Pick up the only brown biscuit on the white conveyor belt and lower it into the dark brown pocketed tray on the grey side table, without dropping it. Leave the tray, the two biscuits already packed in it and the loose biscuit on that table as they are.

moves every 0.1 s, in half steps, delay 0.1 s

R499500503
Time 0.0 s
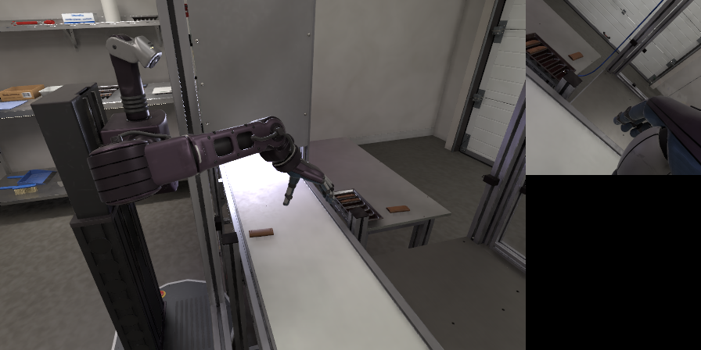C528 R523597396500600500597500524081t513490603i518589604m503590605r489590602l476588586e448551347

Rm500499500
Ri498500500m500484499r500491501l500498501
Ri496500500m500463488r500464495l502480506
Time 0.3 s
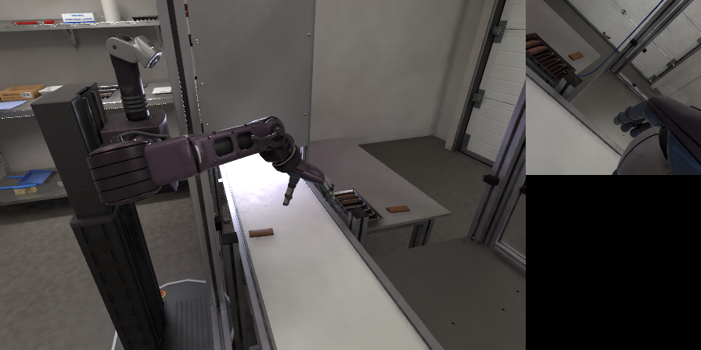C528 R523597396500600500597500524081t513490603i517589604m503586605r489588602l476587586e448551347

Ri496500500m501452468r502446473l505455497
Ri497500500m502463463r502455456l506448474
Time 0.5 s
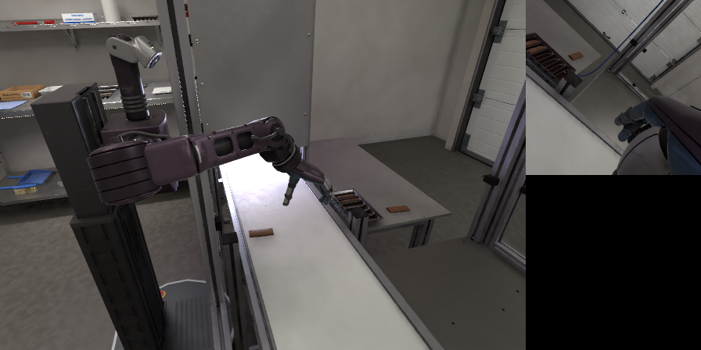C528 R523597396500600500597500524069t513490603i514589604m504554594r489556597l478568591e448551347

Rm502483472l504465460
hold
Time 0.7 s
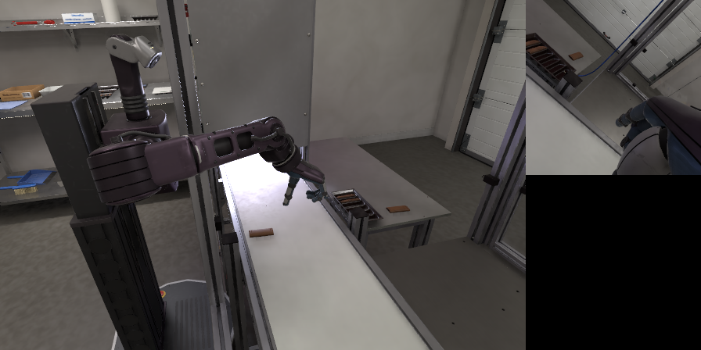C528 R523597396500600500597500524061t513490603i513589604m505538570r491533564l482533566e448551347

Rm500498494l500499486
Rm500499496r500500498l501500498
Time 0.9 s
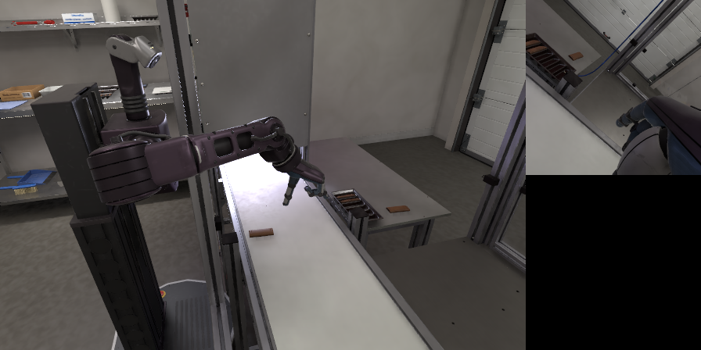C528 R523597396500600500597500524061t513489603i513589604m505537566r491533559l482532552e448551347

R501496502r500500498l501500498
R501490502e500494500
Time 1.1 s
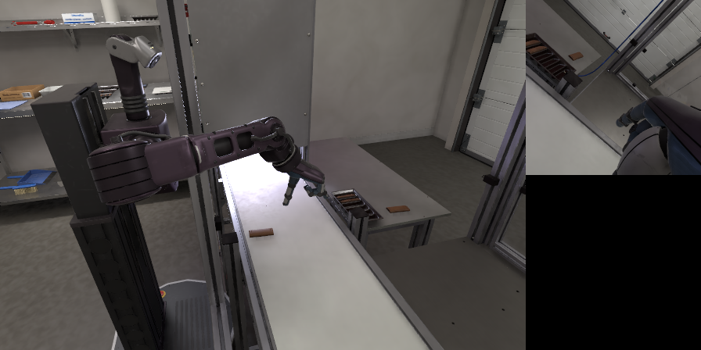C528 R523597396500600500597500524061t513489603i513589604m505536563r491533559l482532552e448551347

R499484503r500500498e499486498
R499476503l500500499e499478498
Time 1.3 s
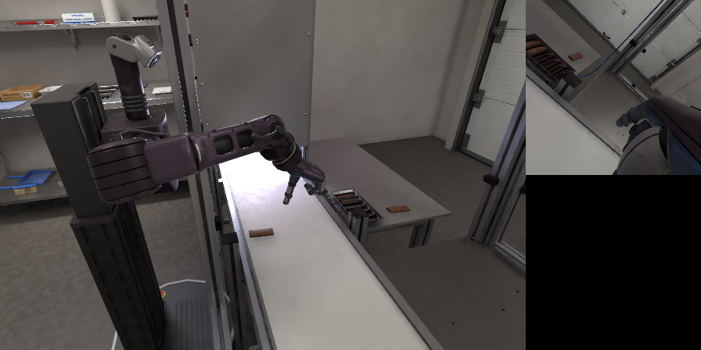C528 R523595396500600500597500524061t513489603i513589604m505536563r491533557l483532551e448549347

R499470503e499472498
R499462503r500500499e499464498
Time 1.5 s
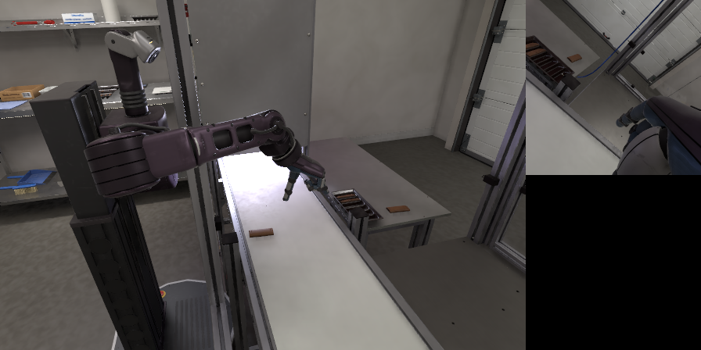C528 R523592396500600500597500524061t513489603i513589604m505536563r491533557l482532550e448546347

R499454503e499458498
R501448502e500454500
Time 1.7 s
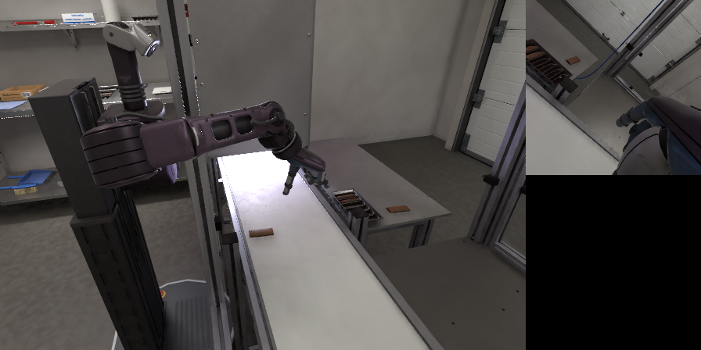C528 R523587396500600500597500524061t513489603i513589604m505536563r491533556l482532550e448541347

R501442502r500501499e498452501
R499450503e498456501
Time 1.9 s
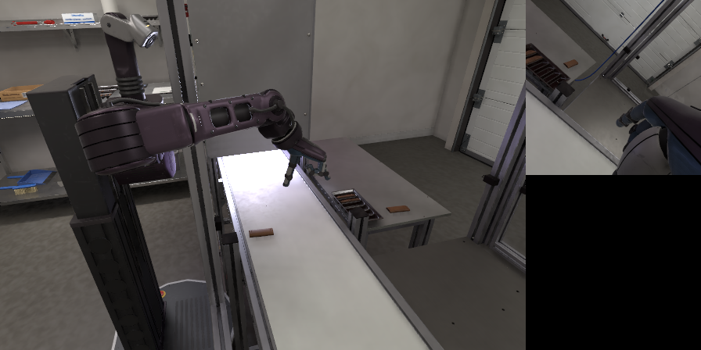C528 R523581396500600500597500524061t513489603i513589604m505536563r491533556l482532550e448536348

R499456503e499460498
R499456503e499460498
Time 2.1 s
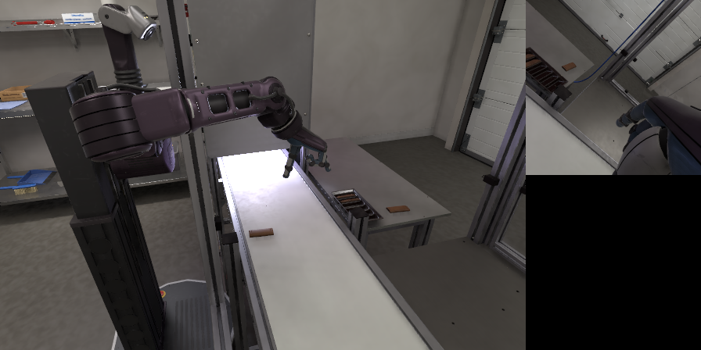C528 R523576396500600500597500524061t513489603i513589604m505536563r492534555l482532550e448531348

R501458502e499460498
R501458502e499460498
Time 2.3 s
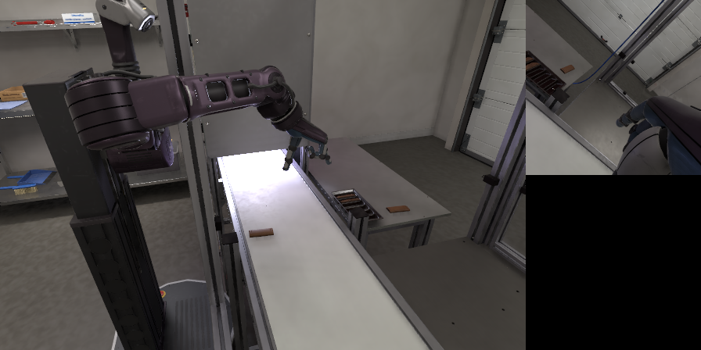C528 R523572396500600500597500524061t513489603i513589604m505536563r492534555l482532550e448527348

R499456503e499458498
R499454503e499458498
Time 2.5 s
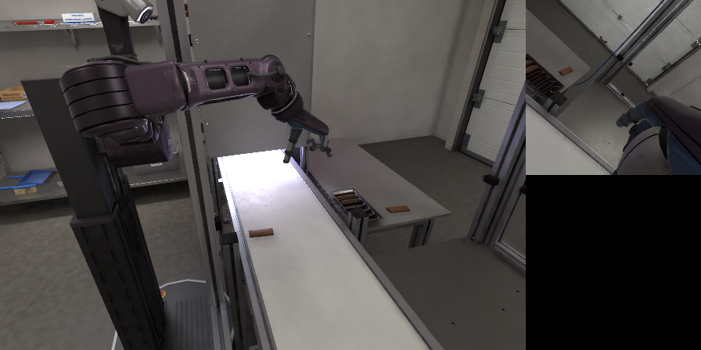C528 R523567396500600500597500524061t513489603i513589604m505536563r492534555l482532550e448522348

R499452503e499458498
R499456503e499458498
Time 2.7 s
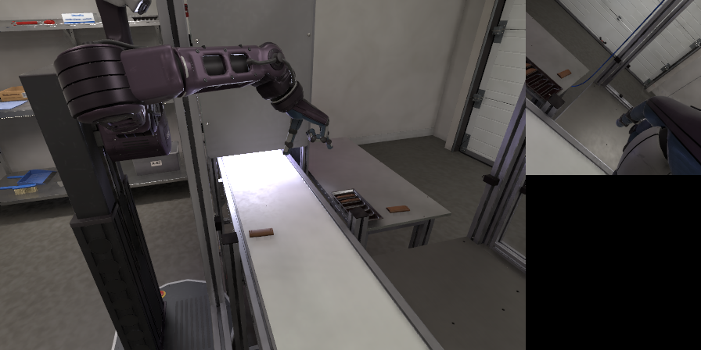C528 R523562396500600500597500524061t513489603i513589604m505536563r492534555l482532550e448517348

R499456503e499458498
R499454503e499458498
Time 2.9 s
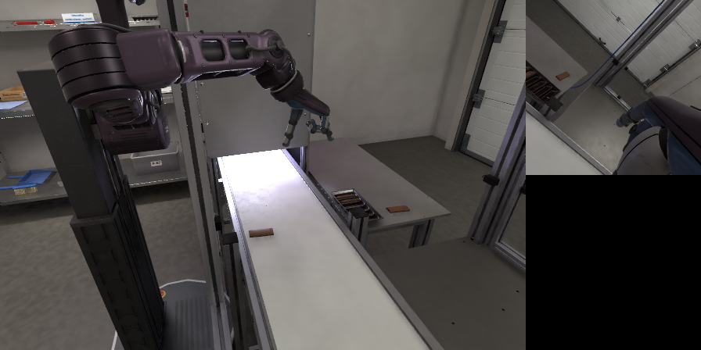C528 R523558396500600500597500524061t513489603i513589604m505536563r492534555l482532550e448513347

R501452502e500456500
R501456502e500458500
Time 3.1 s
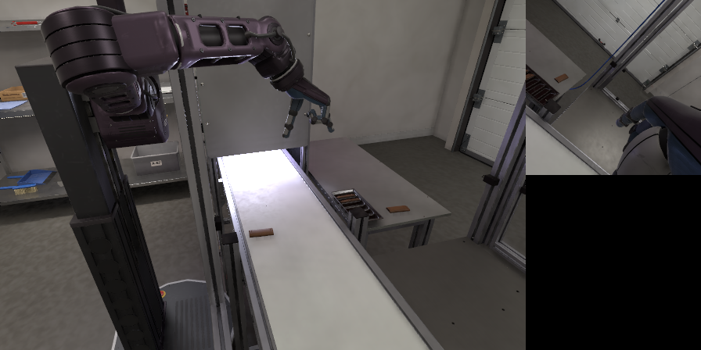C528 R523553396500600500597500524061t513489603i513589604m505536563r492534555l482532550e448508348

R499460503e499460498
R499458503e499460498
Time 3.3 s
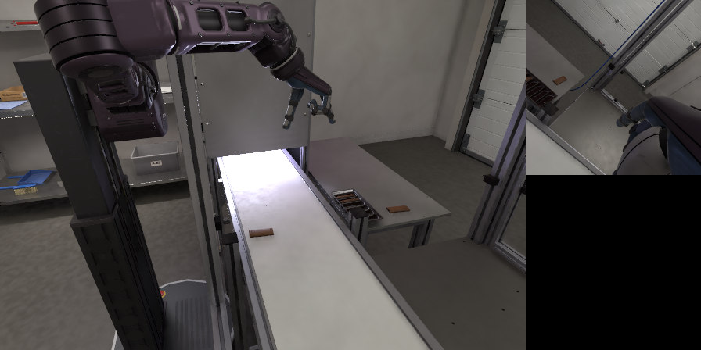C528 R523548396500600500597500524061t513489603i513589604m505536563r492534555l482532550e448503348

R499454503e499458498
R499454503e499458498
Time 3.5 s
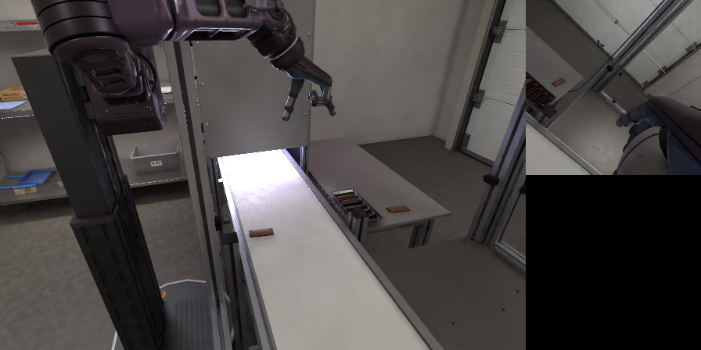C528 R523544396500600500597500524061t513489603i513589604m505536563r492534555l482532550e448498348

R499454503e499458498
R499454503e500458500
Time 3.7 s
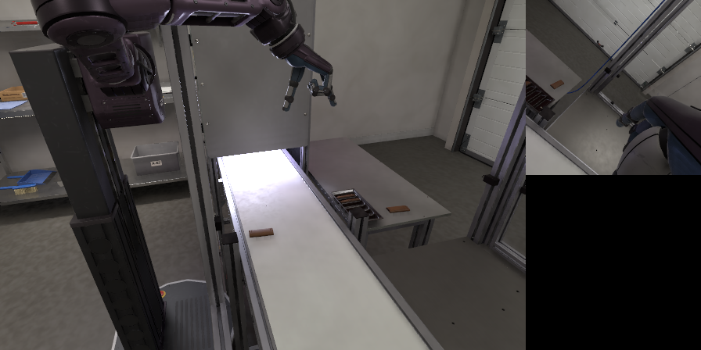C528 R523539396500600500597500524061t513489603i513589604m505536563r492534555l482532550e448493347

R499454503e500458500
R499454503e500458500
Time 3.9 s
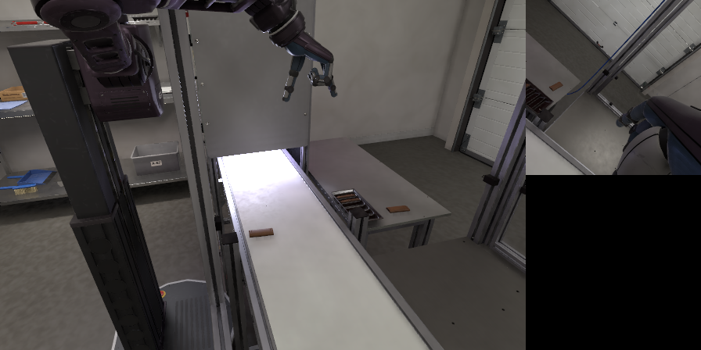C528 R523534396500600500597500524061t513489603i513589604m505536563r492534555l482532550e448489348

R501456502e499460498
R501458502e499462498
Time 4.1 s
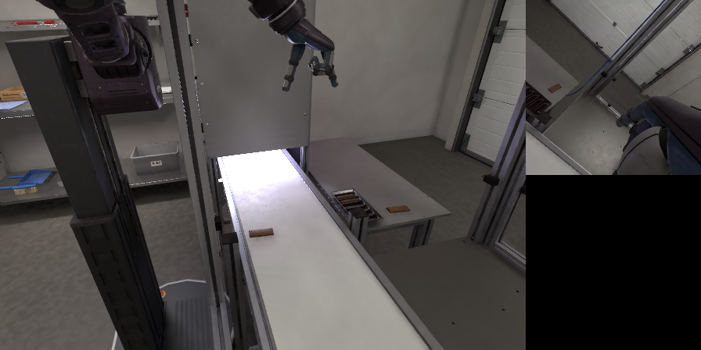C528 R523529396500600500597500524061t513489603i513589604m505536563r492534555l482532550e448484348

R499460503e499462498
R499458503e499460498
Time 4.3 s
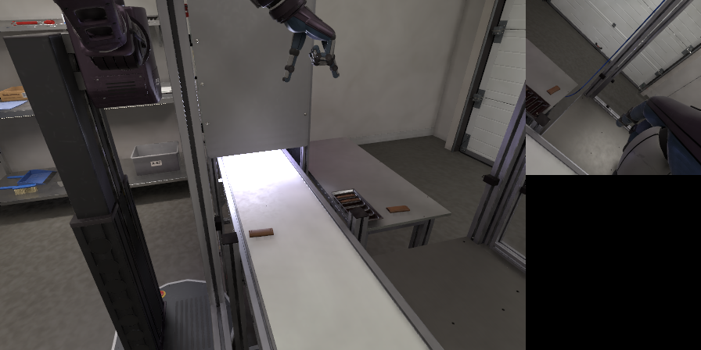C528 R523525395500600500597500524061t513489603i513589604m505536563r492534555l482532550e448480348

R499458504e499460498
R499460504e501462497
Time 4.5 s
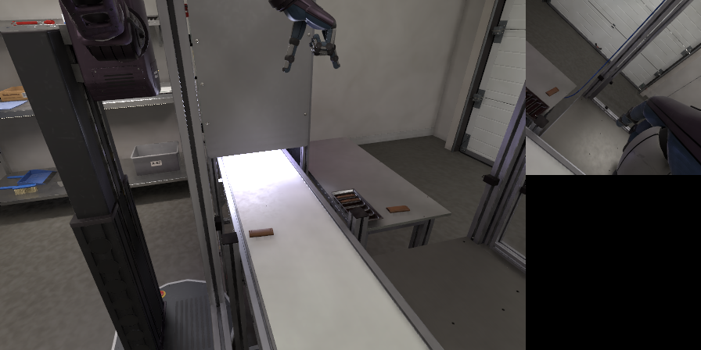C528 R523520396500600500597500524061t513489603i513589604m505536563r492534555l482532550e448475348

R499468503e501464497
R499476503e501474497
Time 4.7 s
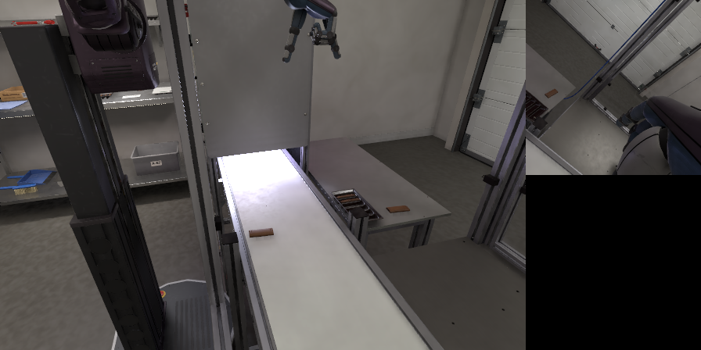C528 R523517396500600500597500524061t513489603i513589604m505536563r492534555l482532550e448471347

R499484503e499486498
R499490503
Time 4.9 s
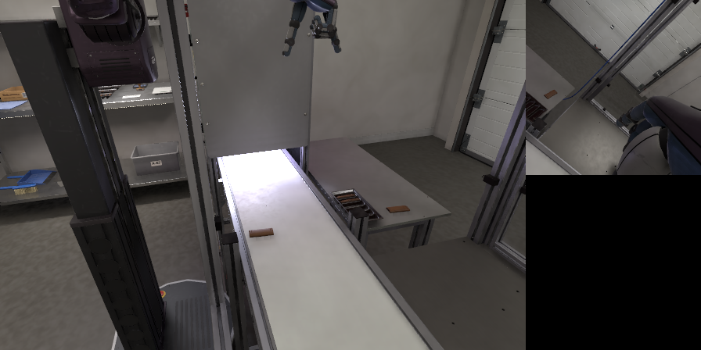C528 R523515396500600500597500524061t513489603i513589604m505536563r492534555l482532550e448469347

hold
hold
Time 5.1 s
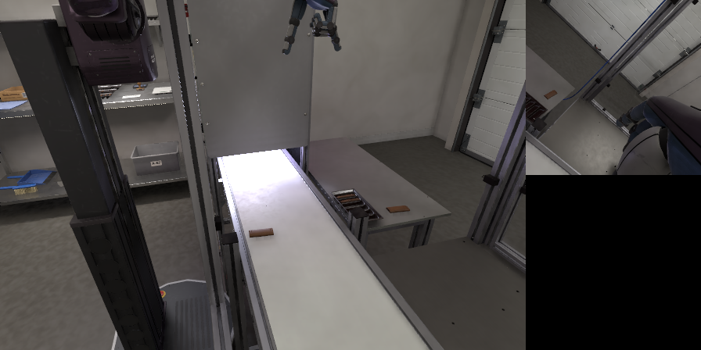C528 R523515396500600500597500524061t513489603i513589604m505536563r492534555l482532550e448469347

hold
R491514493501500508500t500506501i500494501
R478534480504500518500t500510499i499489497
